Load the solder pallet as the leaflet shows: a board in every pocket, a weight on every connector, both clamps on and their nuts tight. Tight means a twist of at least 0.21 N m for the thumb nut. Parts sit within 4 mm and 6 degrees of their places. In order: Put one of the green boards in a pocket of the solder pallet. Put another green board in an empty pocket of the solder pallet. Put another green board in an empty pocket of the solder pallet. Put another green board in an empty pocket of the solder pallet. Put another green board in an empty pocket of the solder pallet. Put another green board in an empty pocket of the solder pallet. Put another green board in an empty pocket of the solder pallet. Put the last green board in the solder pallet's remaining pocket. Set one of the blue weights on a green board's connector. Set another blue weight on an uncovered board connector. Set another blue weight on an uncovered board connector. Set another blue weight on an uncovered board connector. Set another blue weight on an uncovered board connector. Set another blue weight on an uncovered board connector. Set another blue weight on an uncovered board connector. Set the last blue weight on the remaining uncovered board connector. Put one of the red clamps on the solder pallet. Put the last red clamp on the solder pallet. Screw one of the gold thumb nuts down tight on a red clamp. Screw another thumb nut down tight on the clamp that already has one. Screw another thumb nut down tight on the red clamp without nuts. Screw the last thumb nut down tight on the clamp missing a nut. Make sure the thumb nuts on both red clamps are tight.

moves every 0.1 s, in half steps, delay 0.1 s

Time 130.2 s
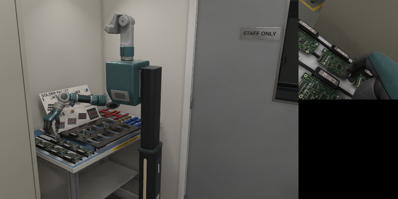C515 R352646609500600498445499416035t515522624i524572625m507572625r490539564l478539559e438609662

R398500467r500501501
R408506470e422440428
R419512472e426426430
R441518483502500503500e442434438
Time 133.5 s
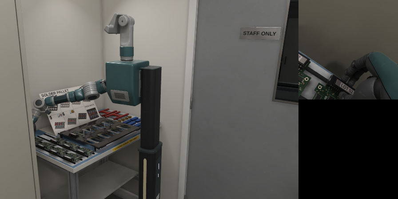C515 R322654599499600499445499417016t515531624i524562625m506562625r491540561l479540555e411588636

R533450499r500500497l500500498e513496574
R559462497
R582480498499502498500
R596490511r499501499l500501498
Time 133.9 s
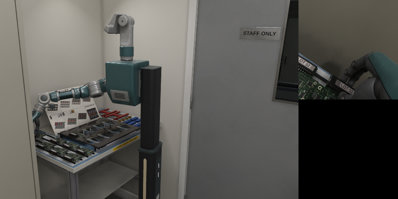C515 R330646599499600500444499417016t515531624i524562625m506562625r491540558l479540553e416589651

R602494526
R600498542
R597498551r500501499l500501499
R595498555e577500578
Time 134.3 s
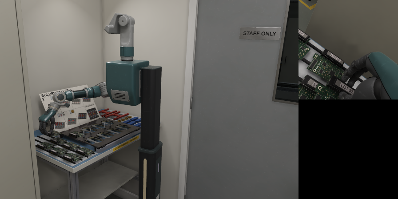C515 R351645607499600500444499417016t515531624i524562625m506562625r490541557l478541551e430593671

R595498558e581494573
R593500562r500502499e585490568
R591500563
R589500564
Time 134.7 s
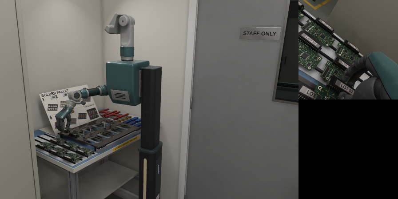C515 R372645620499600500444499417016t515531624i524562625m506562625r490542556l478542551e448592688

R588500563
R586506559
R579514552
R553520536
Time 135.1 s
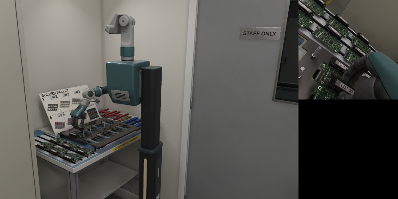C515 R390646634499600499444499417016t515531624i524562625m506562625r490543556l478542551e469588699

R527522518
R511516505
hold
hold
